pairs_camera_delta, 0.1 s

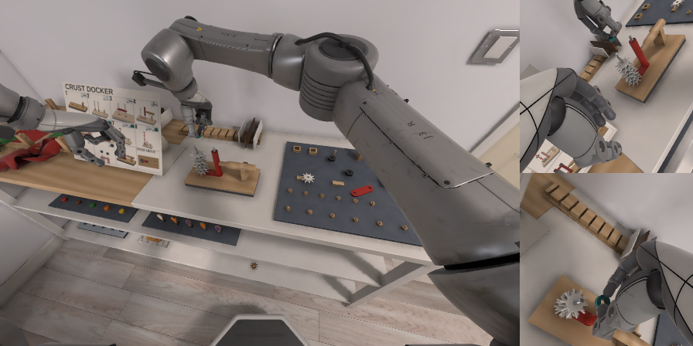R -194 -121 585, -5 85 53, 20 -51 84, 4, tips 17 37 122, 19 65 123, 7 49 68, -11 47 60. L -403 -43 496, 0 70 72, -63 56 -54, 30, tips 15 -28 135, 26 -74 136, 7 -74 135, -11 -44 71. Base. Head 0 46. Camera 531, 0 -70 -72

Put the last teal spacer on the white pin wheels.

R: position x=-18 y=+5 z=+6 rotation rx=+0.4 ry=+0.7 rz=+0.7 grip=-4 thumb thumb_x=+0 thumb_y=+6 thumb_z=-2 index index_x=+1 index_y=-4 index_z=-1 middle middle_x=+0 middle_y=+0 middle_z=+0 ring ring_x=+0 ring_y=+0 ring_z=+0 | L: position x=+0 y=+0 z=+0 grip=-1 thumb thumb_x=+0 thumb_y=+0 thumb_z=+0 ring ring_x=+0 ring_y=+0 ring_z=+0 | base forward=+0 left=+0 turn_left=+0.0 | head pan=+0.1 tilt=+0.0
